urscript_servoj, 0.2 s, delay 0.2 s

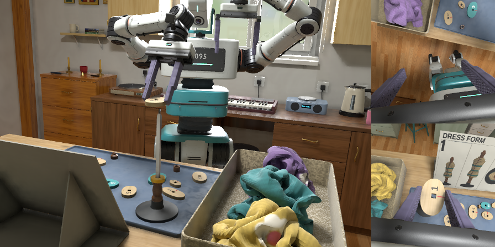R joints 110 14 -97 63 -104 86 -110, 684 -147 341, 52 -22 -82, -38 -92 1, 53. L joints 126 31 -69 105 -46 115 -89, 281 120 454, 0 0 -100, 0 -100 0, 128. Torso joints 401. Base. Camera 1606 -98 514, -97 3 -25, 2 100 4
servoj([1.9258, 0.2508, -1.6941, 1.0962, -1.8213, 1.4948, -1.9214]) # right
rq_move(150) # right
servoj([2.1938, 0.5426, -1.1967, 1.8340, -0.7955, 2.0127, -1.5596]) # left
rq_move(0) # left
set_torso([0.401])
set_base([0.000, 0.000, 0.0000])

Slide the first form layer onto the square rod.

servoj([1.9065, 0.2238, -1.6984, 1.0646, -1.8330, 1.4700, -1.9129]) # right
rq_move(166) # right
servoj([2.1930, 0.5448, -1.1959, 1.8350, -0.7949, 2.0122, -1.5601]) # left
set_base([0.000, 0.000, -0.0001])
